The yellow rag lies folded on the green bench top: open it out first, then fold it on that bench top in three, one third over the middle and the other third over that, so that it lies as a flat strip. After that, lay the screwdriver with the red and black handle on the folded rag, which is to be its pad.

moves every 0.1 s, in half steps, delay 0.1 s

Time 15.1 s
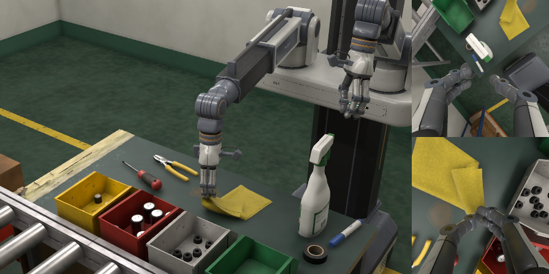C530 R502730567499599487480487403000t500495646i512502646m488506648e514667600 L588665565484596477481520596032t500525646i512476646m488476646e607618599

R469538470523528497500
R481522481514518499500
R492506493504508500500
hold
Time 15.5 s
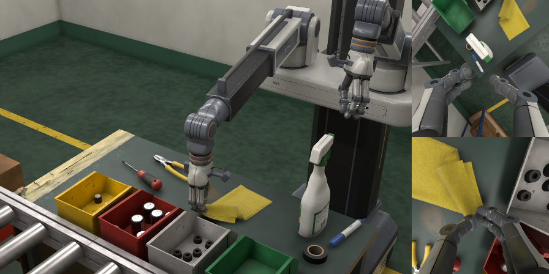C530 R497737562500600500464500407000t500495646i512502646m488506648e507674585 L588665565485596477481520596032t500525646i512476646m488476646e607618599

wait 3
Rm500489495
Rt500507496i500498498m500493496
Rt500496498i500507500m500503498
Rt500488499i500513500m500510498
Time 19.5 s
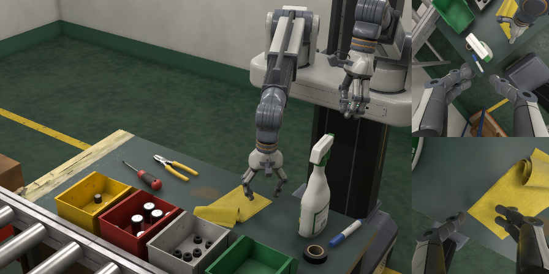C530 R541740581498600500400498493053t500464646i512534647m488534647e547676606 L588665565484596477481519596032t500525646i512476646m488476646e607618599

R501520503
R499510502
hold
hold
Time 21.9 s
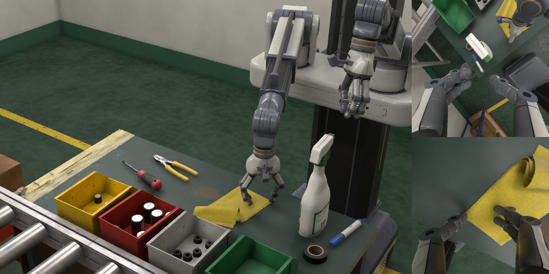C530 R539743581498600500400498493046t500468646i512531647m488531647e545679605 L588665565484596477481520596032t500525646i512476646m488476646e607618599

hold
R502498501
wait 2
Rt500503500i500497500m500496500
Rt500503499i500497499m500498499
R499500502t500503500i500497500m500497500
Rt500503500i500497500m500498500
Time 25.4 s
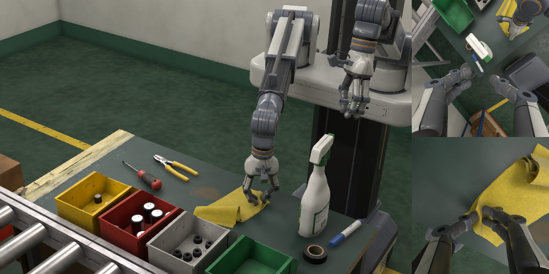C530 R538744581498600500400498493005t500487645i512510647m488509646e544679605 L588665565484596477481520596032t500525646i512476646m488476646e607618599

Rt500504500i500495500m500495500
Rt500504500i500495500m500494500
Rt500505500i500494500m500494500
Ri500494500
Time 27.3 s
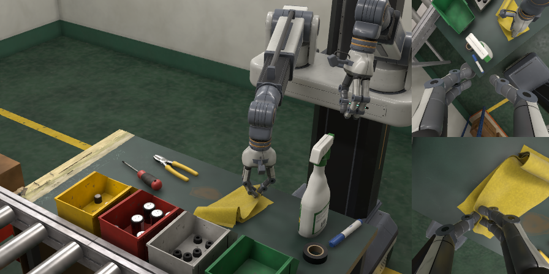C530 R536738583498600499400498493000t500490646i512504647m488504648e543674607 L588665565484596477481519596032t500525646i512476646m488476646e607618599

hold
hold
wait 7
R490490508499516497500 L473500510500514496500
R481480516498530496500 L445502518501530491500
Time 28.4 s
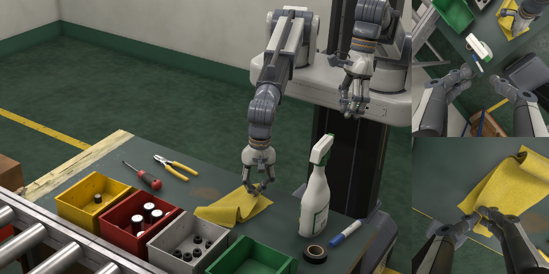C530 R536737583498600500400498493000t500491646i512504647m488504648e543674607 L588665565484596477481520596032t500525646i512476646m488476646e607618599

R475476522497536493500 L427504524499536490500
R478476522497536493500 L427506524499536490500
R478476522499538495500 L428506522501536491500
R478478522499538495500 L431506521501536491500
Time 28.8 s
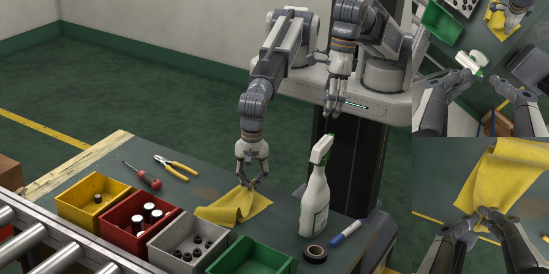C530 R532733586502600498401502516000t500491646i512504647m488504648e537671612 L575667569486597481504520598032t500525646i512476646m488476646e596618600

R478478522499536495500 L434506521501536491500
R477480519499534495500 L438510521501536491500
R478482517499534495500 L445514518501538491500
R481484516499532495500 L453520516501538491500
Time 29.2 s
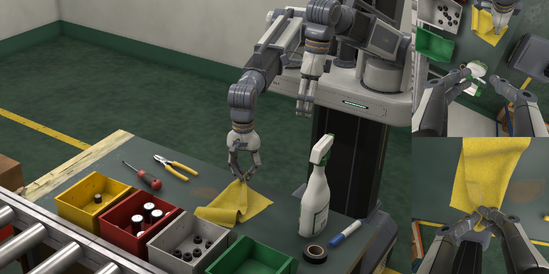C530 R527729590505600496409506541000t500491646i512504647m488504648e532667616 L561669573489598485531518593032t500525646i512476646m488476646e583619600

R481486516499530495500 L461526514501536494500
R482490515499530495500 L469530512501536494500
R483492513499528495500 L477536512504536493500
R484492511499526495500 L480538509504536493500
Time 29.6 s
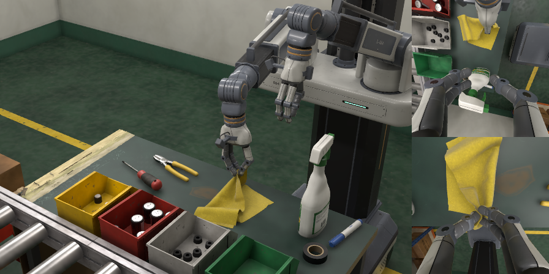C530 R523727593508599494421510560000t500491646i512504647m488504648e527666620 L553674576491599488555515582032t500525646i512476646m488476646e574623600

R484494511499526495500 L487542506503536495500
R484496511500526493500 L490542505503538495500
R487496511500524493500 L490544505504538493500
R484496511500524496500 L489544507504536493500
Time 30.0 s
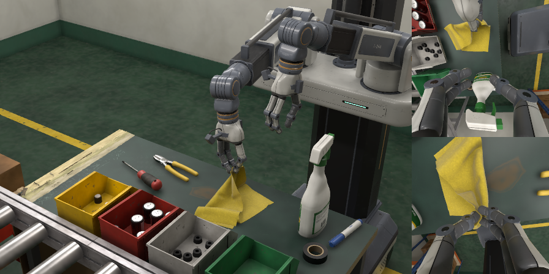C530 R519726595511599491434514574000t500491646i512504647m488504648e523665623 L549683577493600493575510565032t500525646i512476646m488476646e571630598

R486496512500524496500 L489544507503536495500
R487496511499524495500 L490546505503536495500
R487496511500524493500 L490552505503536495500
R485496510499524495500 L490560505501536494500
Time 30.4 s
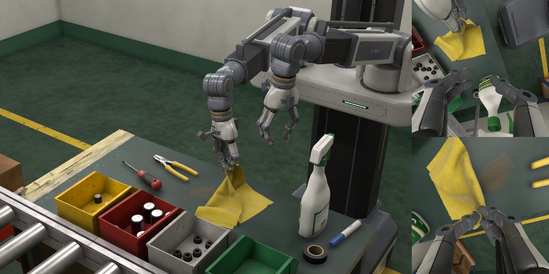C530 R516726597514598489449517584000t500491646i512504647m488504648e520665626 L547693579496600498590504543032t500525646i512476646m488476646e567637597

R488496509500520496500 L489572507501536494500
R490496508500516496500 L489584507502534497500
R495496504499510497500 L491596507503528499500
L494602506501522503500
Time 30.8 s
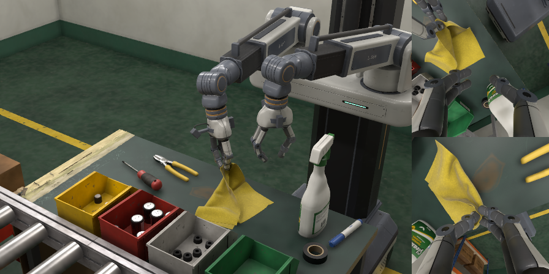C530 R513726599516598487462518591000t500491646i512504647m488504648e517665629 L545708580500600500598500519032t500525646i512476646m488476646e563650597

L494604506499518502500
L494598506499516502500
L497562505499510502500
L501522503
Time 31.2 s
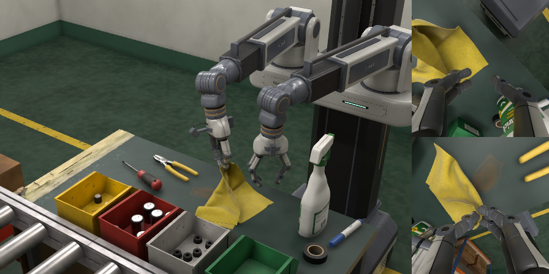C530 R513726599516598486464519591000t500491646i512504647m488504648e516665629 L543730581499600500600501505032t500525646i512476646m488476646e562667597

R501498503
hold
hold
hold
L497522510
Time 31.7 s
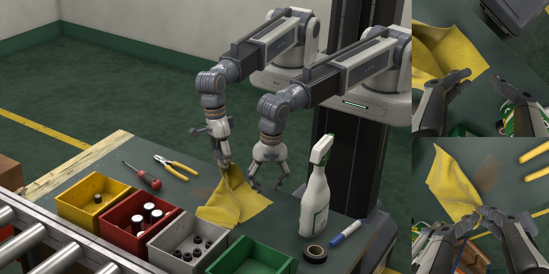C530 R513726599516598486464519591000t500491646i512504647m488504648e516665629 L543733581499600500600501503032t500525646i512476646m488476646e562670597

L492548516
L492550516
L496536511
L499526506
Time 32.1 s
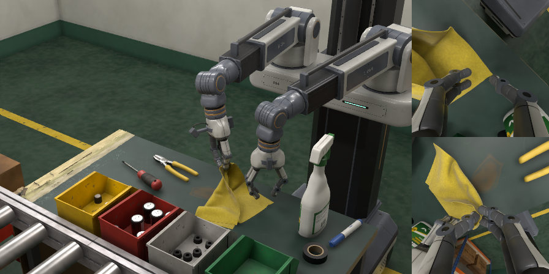C530 R513726599516598486464519591000t500491646i512504647m488504648e516665629 L542741583499600500600501503032t500525646i512476646m488476646e561676599

L501522503
L502512501
hold
hold
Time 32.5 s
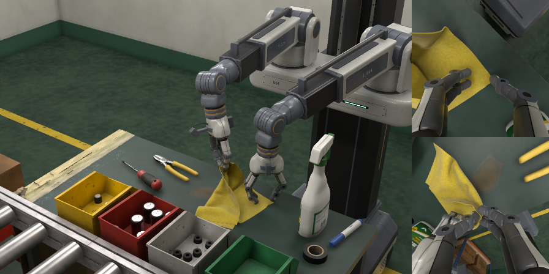C530 R513726599516598486464519591000t500491646i512504647m488504648e516665629 L542745584499600500600501503032t500525645i512476646m488476646e561679600

hold
Lt500496500i500504500m500504500
hold
Lt500495500i500505500m500505500
Lt500495500i500505500m500505500
Lt500495500i500505500m500505500
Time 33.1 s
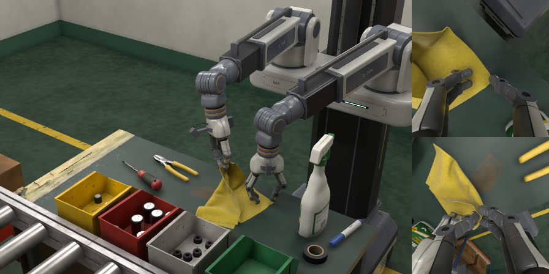C530 R513726599516598486464519591000t500491646i512504647m488504648e516665629 L542745584499600500600501503028t500524646i512479646m488479646e561679600

L497504501t500495500i500505500m500505500
Lt500494500i500505500m500505500
Li500505500m500505500
Lt500493499i500505500m500505500
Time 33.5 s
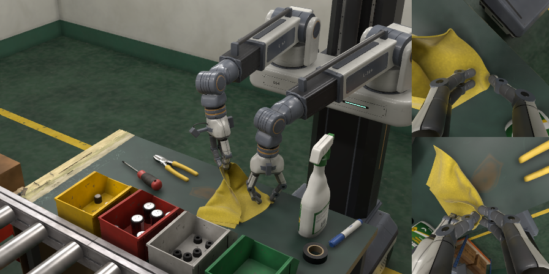C530 R513726599516598486464519591000t500491646i512504647m488504648e516665629 L542745584500600500600500503021t500523646i512485646m488484647e561679600

Lt500492499i500505500m500505500
Li500505500m500505500
Lt500493499i500505500m500505500
Lt500493499i500505500m500505500
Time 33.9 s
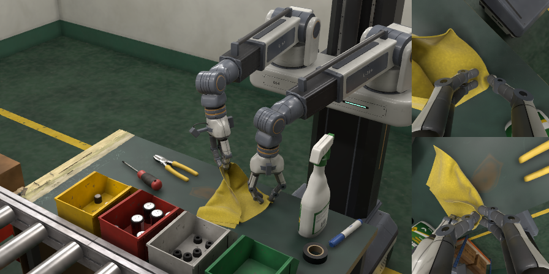C530 R513726599516598486464519591000t500491646i512504647m488504648e516665629 L542744584500600500600500503013t500520646i512490647m488490647e561679600

Lt500493499i500505500m500505500
Lt500493499i500505500m500505500
Lt500493499i500505500m500506500
Li500505500
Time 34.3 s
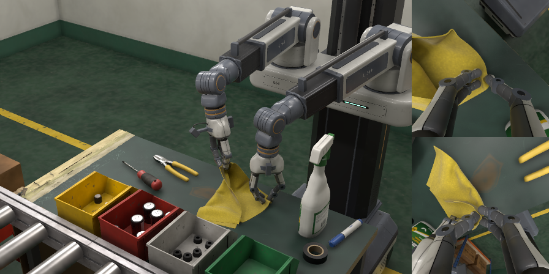C530 R513726599516598486464519591000t500491646i512504647m488504648e516665629 L542745584500600500600500503005t500517646i512495647m488495647e561679600

Lt500494500
Lt500495500
Lt500494500i500501500
Lt500493499
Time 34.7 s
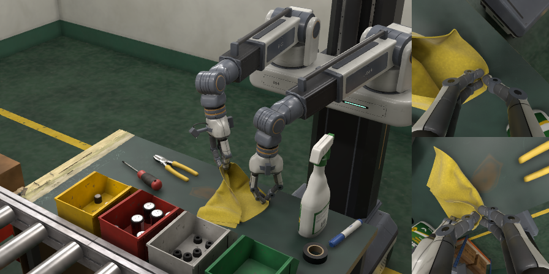C530 R513726599516598486464519591000t500491646i512504647m488504648e516665629 L541744584499600500600501503000t500512646i512498647m488498647e561679600

Lt500495498i500504498m500504498
Lt500492496i500507497m500507497
Lt500489495i500510496m500509496
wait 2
L502488501
L502472501
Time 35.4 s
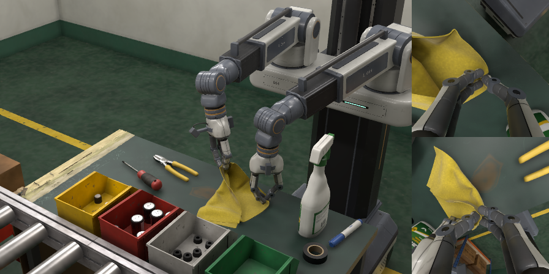C530 R513726599516598486464519591000t500491646i512504647m488504648e516665629 L541744584499600500600501503000t500511646i512498647m488499647e561679600

L502460501
L502460501
L502474501
hold
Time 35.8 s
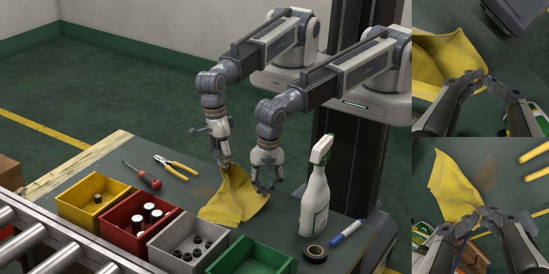C530 R513726599516598486464519591000t500491646i512504647m488504648e516665629 L541738584499600500600501503000t500511646i512499647m488499647e561674600

hold
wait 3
R493468484501496503500 L501458487502488504500
R487438467504490505500 L503418472506474506500
R484424457506486506500 L505398461508468507500
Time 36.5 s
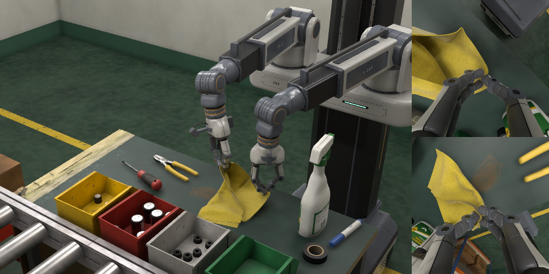C530 R513724598515598486463519591000t500491646i512504647m488504648e516664628 L541735583498600501600502506000t500510646i512498647m488499647e561671599

R482426456504486505500 L501402459509468505500
R475428457504492505500 L492406455507476504500
R467434457504502505500 L481412451505484503500
R459442459505512503500 L469420444503496502500
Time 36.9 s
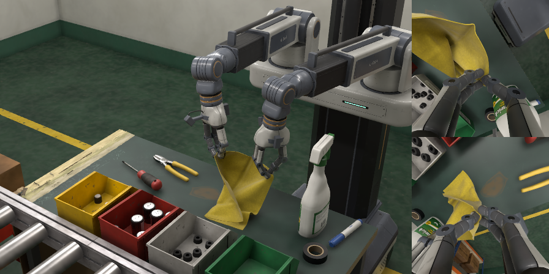C530 R508709589512599491455514588000t500491646i512504647m488504648e513651616 L541715574493600505596505527000t500510646i512499647m488499647e563655589

R454448460504520500500 L460428439501504503500
R448452462504526500500 L452434436499510502500
R448454462504528500500 L450436435497514501500
R448454462503528502500 L449436434497514501500
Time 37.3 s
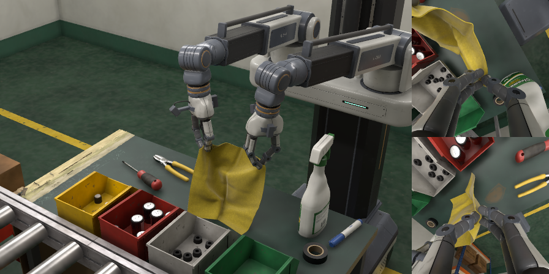C530 R499698580510599493466510593000t500491646i512504647m488504648e505641606 L533700562492599507596506526000t500510646i512499647m488499647e555642576

R452456464503526502500 L453440439499514502500
R468472479502516501500 L472462462
R488488493500506500500 L489484487
hold
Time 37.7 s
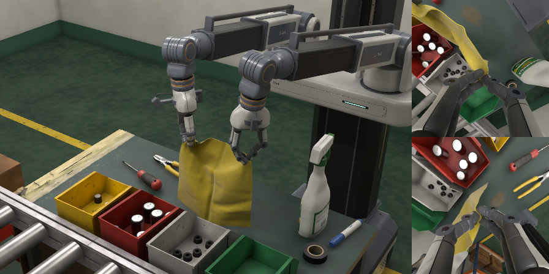C530 R489690573509599494482507598000t500491646i512504647m488504648e496634598 L524689550492599507598507518000t500510646i512498647m488499647e545633564

hold
L502498501
hold
R502510504 L503510502
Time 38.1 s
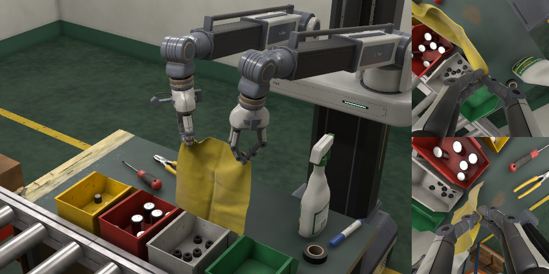C530 R489690573509599494483508598000t500491646i512504647m488504648e496634598 L524689550492599507598507518000t500510646i512498647m488499647e545632564

R507544509 L507544509
R513572517 L513572517
R522580530 L521580531
R531574542 L531574542
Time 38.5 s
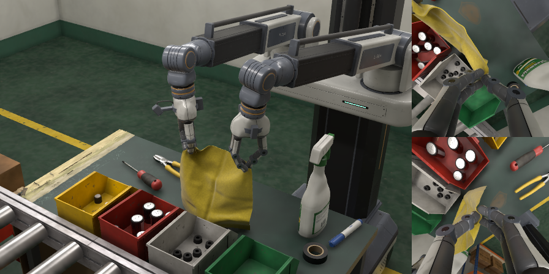C530 R490699574509599494482508598000t500491646i512504647m488504648e497641600 L525697551492599507598507518000t500510646i512498647m488499647e546640565

R536566549 L536568549
R538564553 L538564553
R540562554 L537560555
R540560554 L540560554
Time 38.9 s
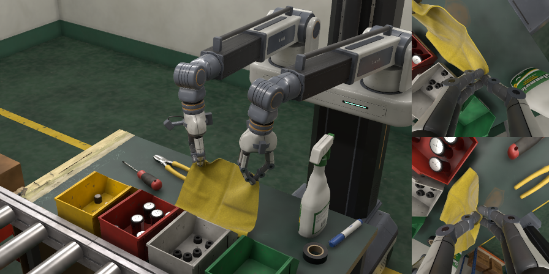C530 R497714584509599494482508598000t500491646i512504647m488504648e504654609 L531712560492599507598507518000t500510646i512498647m488499647e553653575

R540558554 L540560554
R538554553 L539556556
R536550552 L539552556
R536546552 L539550556
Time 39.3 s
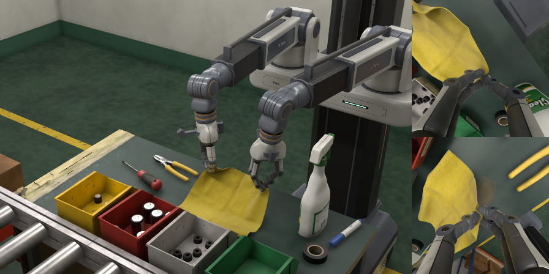C530 R505726595509599494482508598000t500491646i512504647m488504648e512665620 L539725571492599506598507518000t500510646i512498647m488499647e561663586

R536542552 L538548553
R534540548 L537544550
R529538541 L533542543
R521534527 L522538530
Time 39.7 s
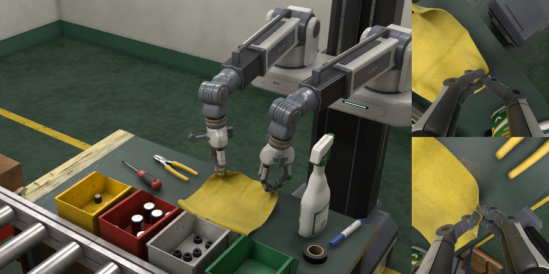C530 R512736605509599494482508598000t500491646i512504647m488504648e519673631 L547736582492599506598507518000t500510646i512498647m488499647e569672596

R510532511 L509536512
R502528501 L501528503
R498516499 L498514499
hold
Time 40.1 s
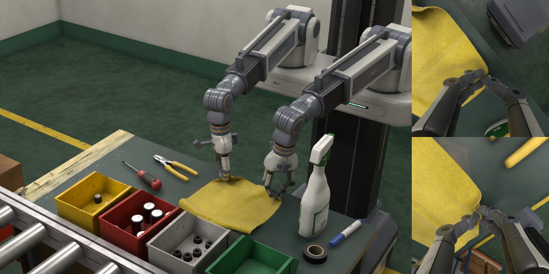C530 R514743608509599494482508598000t500491646i512504647m488504648e521678634 L549743586492599507598507518000t500510646i512498647m488499647e572678599

hold
R500498500502500504500 L502498501498500496500
R500496500505500508500t500509496i500495497m500493496 L503500502494500494500t500494496i500503497m500503497
R502496501505500508500t500501498i500503499m500502498 L505500503493500491500t500505499i500489500m500489500
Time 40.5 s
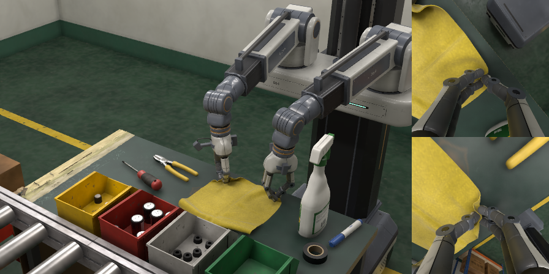C530 R514744608508600494482507598000t500491646i512504647m488504648e521679633 L549744586493600506598506518000t500510646i512498647m488499647e571679600

R502496501505500508500t500493499i500511500m500511499 L505498503493500491500t500516500i500479500m500478500
R502498501505500508500t500491499i500512500m500512499 L505498503495500492500t500519500i500480499m500480500
R501498505505500508500t500491500i500511500m500512500 L505498503496500495500i500481500m500480500
R499498521504500505500t500496500i500506500m500506500 L508500502496500495500m500489500
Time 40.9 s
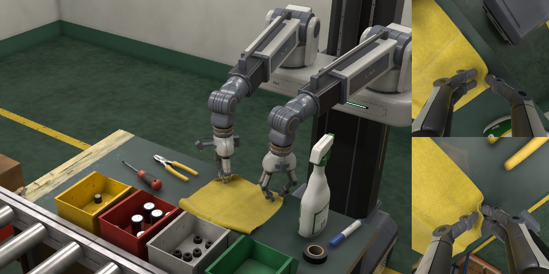C530 R514744608502600498482502598008t500486645i512511647m488511646e524679631 L550744586498600502598501517022t500522646i512483647m488483647e569679602

R495496535 L511498502
R494498541 L512498503
R493498543t500495500i500505500m500505500 L512498503t500496500i500503500m500503500
R493496543t500493500i500507500m500507500 L510496503t500497499i500503499m500503499
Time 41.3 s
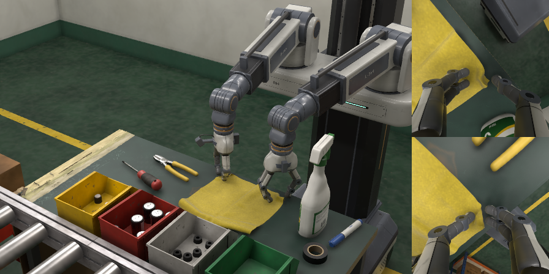C530 R513744614500600500482500598018t500482645i512517646m488517646e525678636 L552744586501600500598499517039t500529645i512473647m488473647e570679603

R494490541 L510490503t500491498i500509498m500508498
R498472527 L508468502t500499500i500502500m500502500
R500456512 L504450500t500492499i500506499m500506499
R500464504 L502460501t500502502i500498501m500498501
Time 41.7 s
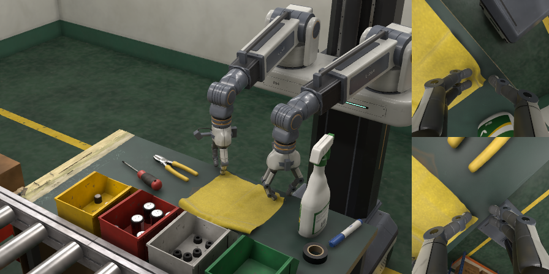C530 R512741621500600500482500598031t500476645i512523647m488523646e524676643 L554742587500600500598499517028t500523644i512478646m488478646e572677604

Lt500502501
R500496500 L502496501
hold
Li500499500
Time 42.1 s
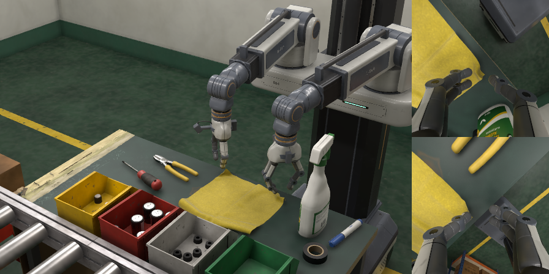C530 R511737622500600500482500598031t500475645i512524647m488524646e524673643 L554737587500600500598499517030t500524645i512477647m488477646e572673604

hold
R500494500498486499500 L500496500
R497490498496458500500 L502490501502500504500
R495486497493436500500 L503486499504500505500
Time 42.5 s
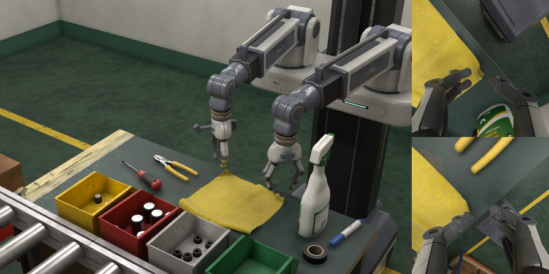C530 R511737621501600499475501597031t500475645i512524647m488524646e524673643 L554737587500600500598500517031t500525645i512476647m488477646e572673604

R495486497493426500500 L504486500503500507500
R495486497494426499500 L503486499503500507500
R495486497494428499500 L503486499504500505500
R494486499492428498500 L503486499504500505500
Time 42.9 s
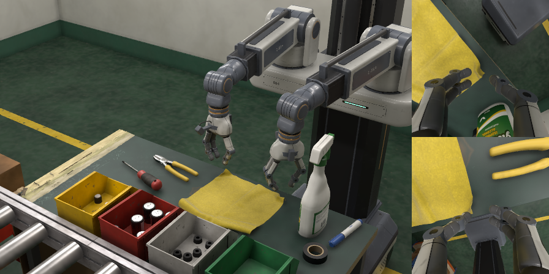C530 R510734620503600495431505572031t500475645i512524647m488524646e522671644 L555734587496600503598504518031t500525645i512476647m488477646e574671603

R494486499491426499500 L504486500504500505500
R495486497493426500500 L504486500504500505500
R496486495493426500500 L503486499502500504500
R496488495494428499500 L503488499502500504500
